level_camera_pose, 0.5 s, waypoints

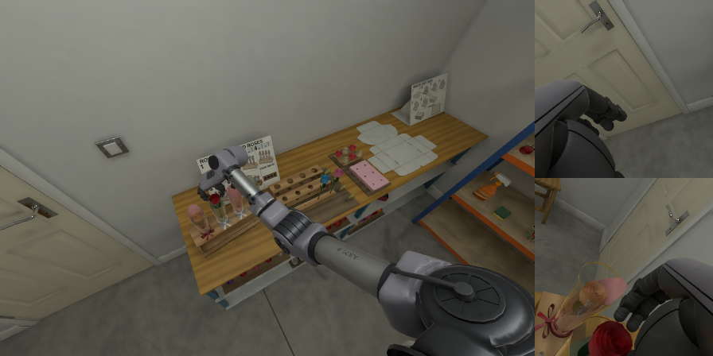R -214 695 449, -2 100 2, -98 -1 -18, 38, tips 14 20 124, 23 74 125, 5 73 126, -11 41 61, -27 39 55. L -475 691 -131, 0 100 0, 74 0 -67, 96, tips 15 12 123, 26 -105 124, 5 -106 125, -16 -106 122, -40 -102 103. Base. Head -48 52. Camera 1024, 0 79 61, 100 0 0
R446674362498600502402499482038t500500500i500500500m500500500r500500500l500500500 L381673217500600500574500433096t500500500i500500500m500500500r500500500l500500500 B500500500 E500500

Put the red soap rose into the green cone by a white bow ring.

R446677362498600502402499482023t502504500i500497499m500499499
